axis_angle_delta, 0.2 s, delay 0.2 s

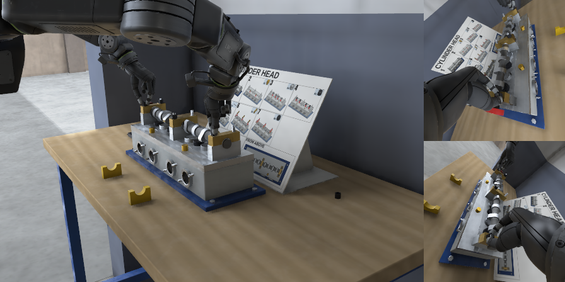R 493 -197 173, 0 -1 -100, 31 95 -1, 1, tips 13 30 104, 13 50 105, 6 37 59, -8 33 52, -17 33 48. L 492 205 173, -1 2 -100, -63 77 2, 1, tips 13 -30 104, 13 -51 105, 5 -37 57, -8 -34 52, -17 -33 47. Base. Camera 1 -1007 442, 49 82 -30, 85 -52 -3

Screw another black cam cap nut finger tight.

right position: -0.1 0.1 0.0; rotation: 0.01 0.00 -1.00 41.2; gripper: 0.0; thumb: 0.1 1.1 -0.4; index: 0.2 -1.6 -0.6; middle: 0.0 0.0 -0.4; ring: 0.0 0.0 -0.3; little: 0.0 0.0 -0.2
left position: 0.1 0.0 0.1; rotation: -0.03 0.00 -1.00 40.8; gripper: 0.0; thumb: 0.1 -1.1 -0.4; index: 0.3 1.5 -0.6; middle: 0.0 0.0 -0.3; ring: 0.0 0.0 -0.3; little: 0.0 -0.1 -0.3
base: 0.0 0.0 0.0
